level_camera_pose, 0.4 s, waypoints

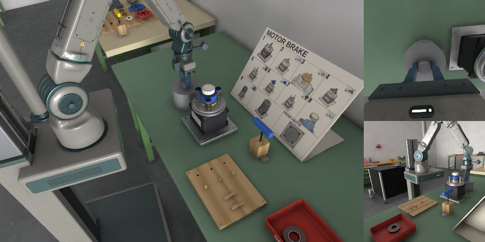R -36 642 880, 0 100 0, 43 0 -90, 35. Base. Camera 737, -6 70 72, 100 8 0
R491660470500600500543500410035 B500500500

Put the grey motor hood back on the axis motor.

R492652469500600500543500410025
